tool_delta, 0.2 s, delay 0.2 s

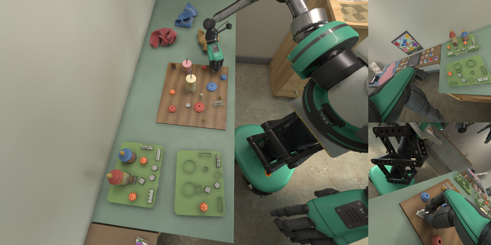R 158 761 655, 3 100 -8, 32 -9 -94, 0, tips 15 39 125, 24 53 126, 6 55 126, -10 41 66, -21 39 60. L 248 436 -27, 0 100 0, 92 0 39, 96, tips 15 12 123, 21 -106 124, 4 -106 125, -13 -107 122, -28 -104 102. Base. Camera 797, -3 92 39, 100 3 0

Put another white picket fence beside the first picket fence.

R500500497500500500499t502516494i498491496m499493496r500500495l501501495 L500500500 B500500500
